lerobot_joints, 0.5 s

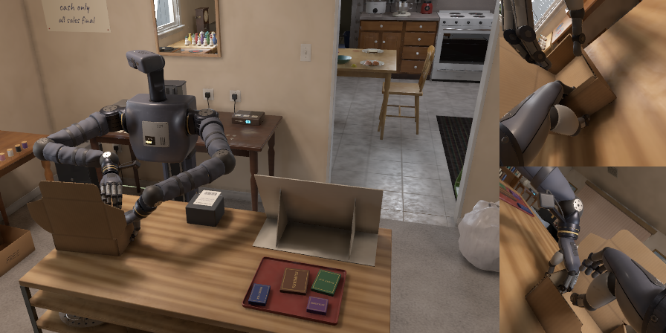R joints 81 33 -91 119 11 -59 74, 561 22 114, 54 21 -82, 67 47 57, 46, tips 15 17 125, 21 77 126, 4 77 126, -13 77 121, -28 80 110. L joints 81 30 -87 69 116 -61 -60, 610 78 16, 4 -6 -100, -3 100 -6, 17, tips 16 -41 122, 21 -73 125, 4 -73 125, -13 -73 121, -28 -72 110. Torso joints 650. Base. Camera 1845 808 945, -88 -20 -43, -21 98 -3
{"right_j1.pos": 81.4, "right_j2.pos": 33.1, "right_j3.pos": -91.1, "right_j4.pos": 119.2, "right_j5.pos": 11.1, "right_j6.pos": -59.1, "right_j7.pos": 73.9, "right_grip.pos": 48, "right_thumb_x.pos": 14.7, "right_thumb_y.pos": 16.5, "right_thumb_z.pos": 124.9, "right_index_x.pos": 20.7, "right_index_y.pos": 77.5, "right_index_z.pos": 125.8, "right_middle_x.pos": 3.7, "right_middle_y.pos": 77.4, "right_middle_z.pos": 125.5, "right_ring_x.pos": -12.9, "right_ring_y.pos": 77.3, "right_ring_z.pos": 121.3, "right_little_x.pos": -27.8, "right_little_y.pos": 79.8, "right_little_z.pos": 109.6, "left_j1.pos": 81.2, "left_j2.pos": 30.2, "left_j3.pos": -86.5, "left_j4.pos": 69.2, "left_j5.pos": 116.4, "left_j6.pos": -60.6, "left_j7.pos": -60.0, "left_grip.pos": 18, "left_thumb_x.pos": 15.6, "left_thumb_y.pos": -41.0, "left_thumb_z.pos": 122.1, "left_index_x.pos": 20.7, "left_index_y.pos": -73.1, "left_index_z.pos": 125.0, "left_middle_x.pos": 4.1, "left_middle_y.pos": -73.3, "left_middle_z.pos": 125.0, "left_ring_x.pos": -12.8, "left_ring_y.pos": -73.0, "left_ring_z.pos": 120.9, "left_little_x.pos": -27.9, "left_little_y.pos": -71.6, "left_little_z.pos": 109.5, "t1.pos": 649.7, "forward.pos": 0.0, "left.pos": 0.0, "turn_left.pos": 0.0}

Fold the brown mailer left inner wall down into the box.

{"right_j1.pos": 74.9, "right_j2.pos": 27.5, "right_j3.pos": -91.7, "right_j4.pos": 122.5, "right_j5.pos": -6.1, "right_j6.pos": -69.7, "right_j7.pos": 79.5, "right_grip.pos": 48, "right_thumb_x.pos": 14.5, "right_thumb_y.pos": 16.3, "right_thumb_z.pos": 124.9, "right_index_x.pos": 20.6, "right_index_y.pos": 76.8, "right_index_z.pos": 125.9, "right_middle_x.pos": 3.7, "right_middle_y.pos": 77.3, "right_middle_z.pos": 125.6, "right_ring_x.pos": -12.9, "right_ring_y.pos": 77.3, "right_ring_z.pos": 121.3, "right_little_x.pos": -27.9, "right_little_y.pos": 80.0, "right_little_z.pos": 109.6, "left_j1.pos": 81.3, "left_j2.pos": 30.1, "left_j3.pos": -86.8, "left_j4.pos": 69.3, "left_j5.pos": 116.0, "left_j6.pos": -60.3, "left_j7.pos": -59.7, "left_grip.pos": 1, "left_thumb_x.pos": 18.7, "left_thumb_y.pos": -66.1, "left_thumb_z.pos": 110.1, "left_index_x.pos": 20.7, "left_index_y.pos": -56.0, "left_index_z.pos": 120.9, "left_middle_x.pos": 4.1, "left_middle_y.pos": -64.1, "left_middle_z.pos": 121.9, "left_ring_x.pos": -11.8, "left_ring_y.pos": -68.9, "left_ring_z.pos": 120.9, "left_little_x.pos": -27.0, "left_little_y.pos": -70.8, "left_little_z.pos": 109.5, "t1.pos": 649.9, "forward.pos": 0.0, "left.pos": 0.0, "turn_left.pos": 0.0}
